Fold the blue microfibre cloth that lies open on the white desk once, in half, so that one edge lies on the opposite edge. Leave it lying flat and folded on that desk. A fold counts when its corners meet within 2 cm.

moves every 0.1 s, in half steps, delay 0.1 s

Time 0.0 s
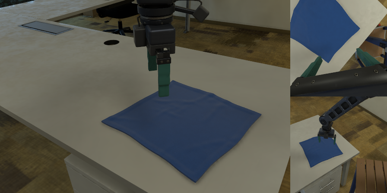C532 R504565372499600498515499401110e489421283

hold
R503502499500498500500
R507504499500496500491
R517512501500492500500
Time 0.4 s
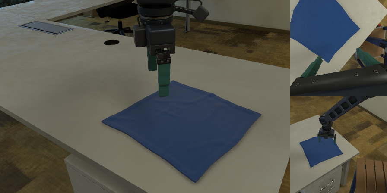C532 R505565372499600498516499401110e489421283

R528518501500488500482
R541526500500484500500
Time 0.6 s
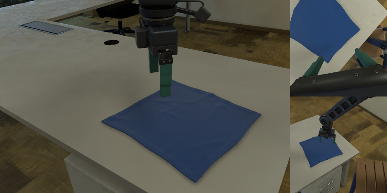C532 R506566372499600498518499402093e490421283

R551532497500478500490
R559540499500474500500
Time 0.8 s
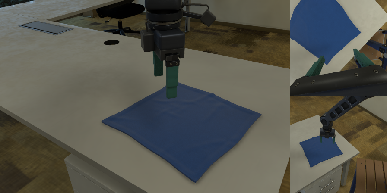C532 R509568372499600498522499402083e492422284

R567548500500470500488
R574554500500468500500
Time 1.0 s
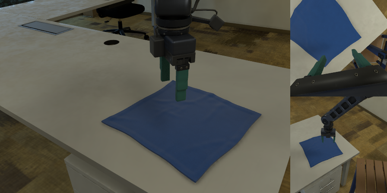C532 R514572372499600498529499404072e495424286

R580556501500466500489
R581558499500466500500
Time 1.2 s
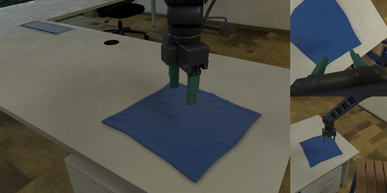C532 R520576372499600498538498407061e499426288

R581558499500464500491
R580558496500466500500
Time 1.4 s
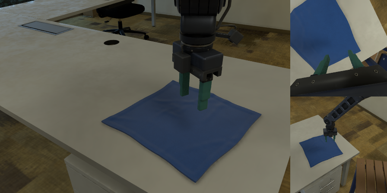C532 R526581372499600498547498412051e504429290

R578558495500466500493
R572558498500468500500
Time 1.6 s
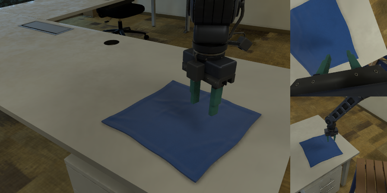C532 R532585372499600497555498416043e510432292

R568556498500470500497
R557554498500474500500
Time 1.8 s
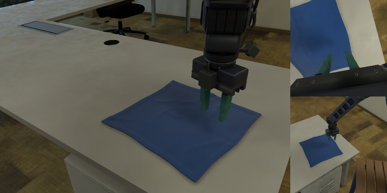C532 R538590372499600497562498422040e515435294

R548550498502478501500
R538542498503484499500
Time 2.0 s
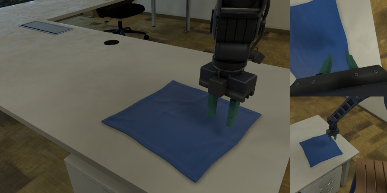C532 R543594372499600497568498426040e520439295

R525536502
R514526502501494498500
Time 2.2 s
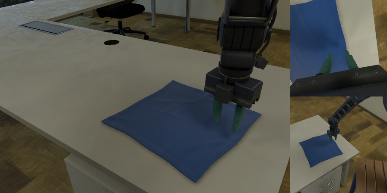C532 R546598371500600498571499430040e523441296

R506520502
R502514501
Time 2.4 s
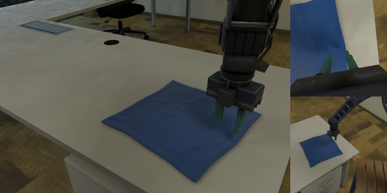C532 R547600372500600498572499431040e524443297

hold
hold
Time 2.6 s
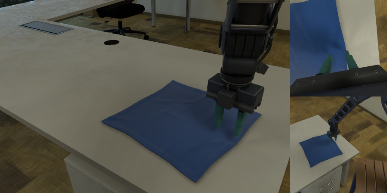C532 R547601372500600498572499431040e525444298

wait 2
R500502500
R498506499
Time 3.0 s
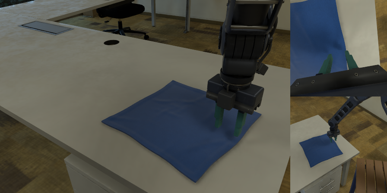C532 R547601372500600498572499431040e525444298

R498512499
R499514497
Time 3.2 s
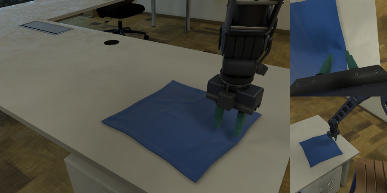C532 R547602372500600498572499431040e525444298

R499516497
R497516497
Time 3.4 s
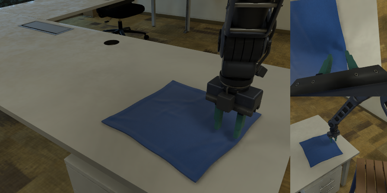C532 R547603372500600498572499431040e525445299

R496516498
R496516498
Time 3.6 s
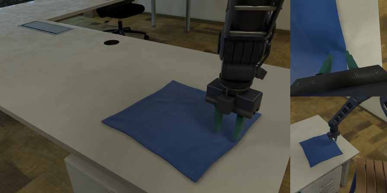C532 R547604371500600498572499431040e525446299

R498516499
R498514499
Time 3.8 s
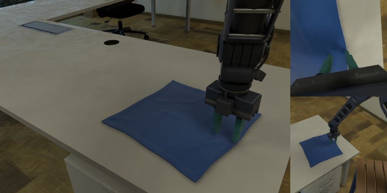C532 R547606371500600498572499431040e525446300

R500514500
R500510500
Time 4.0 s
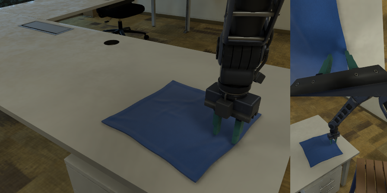C532 R546607371500600498572499431040e525447301

R500508500
R500506500
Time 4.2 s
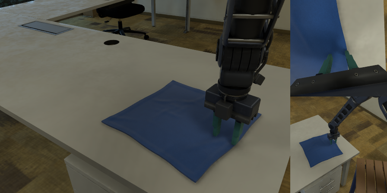C532 R546608371500600498572499431040e526448301

R500506500
R500506500
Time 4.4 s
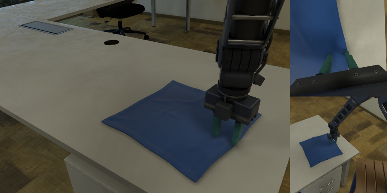C532 R546608371500600498572499431040e526448302

R500506500
R500506500
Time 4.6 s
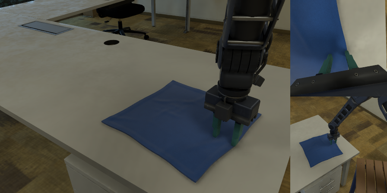C532 R546609371500600498572499431040e526448302

R502506501
R500500500
hold
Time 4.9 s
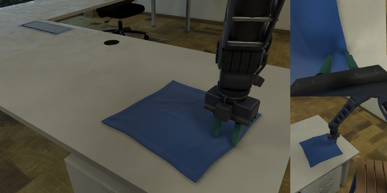C532 R546609371500600498572499431040e526448302

R500500500
hold
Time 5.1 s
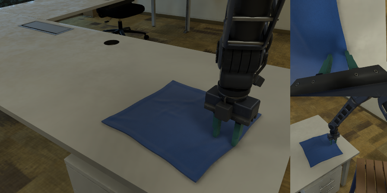C532 R546609371500600498572499431040e526448302

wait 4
R500502500
R500504500
hold
hold
R500504500500500500494
hold
hold
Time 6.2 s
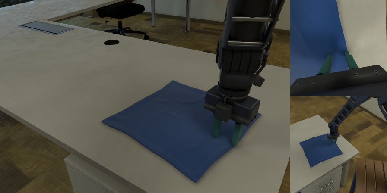C532 R546609371500600498572499431040e526448302

hold
R500506500500500500497
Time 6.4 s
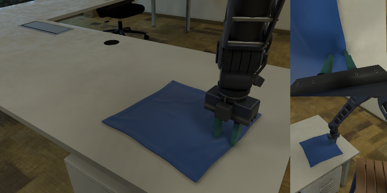C532 R546609371500600498572499431034e526448302

hold
R500504500500500500495
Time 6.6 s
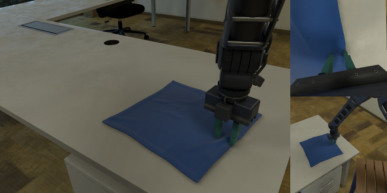C532 R546609371500600498572499431032e526448302

hold
R500504500500500500496
